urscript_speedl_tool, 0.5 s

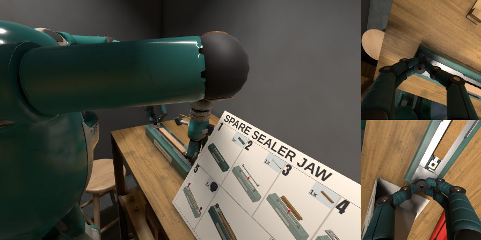R 69 411 591, 0 100 0, 48 0 87, 14, tips 0 -16 144, 12 18 146, -12 13 146. L -85 407 871, 0 100 0, 80 0 -61, 14, tips 0 16 144, 12 -13 146, -12 -18 146. Base. Camera 486, 2 42 91, 100 -5 0

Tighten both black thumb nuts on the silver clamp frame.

speedl(in_tool([0.005, -0.001, 0.000, 0.00, 0.00, 1.34]), a=5) # right
rq_move(255) # right
set_thumb([0.000, 0.022, -0.016]) # right
set_index([0.000, -0.019, -0.011]) # right
set_middle([0.000, -0.017, -0.008]) # right
speedl(in_tool([-0.003, 0.003, 0.001, 0.00, 0.00, 1.09]), a=5) # left
rq_move(255) # left
set_thumb([0.000, -0.010, -0.010]) # left
set_index([0.000, 0.007, -0.003]) # left
set_middle([0.000, 0.012, -0.009]) # left
set_base([0.000, 0.000, 0.000])
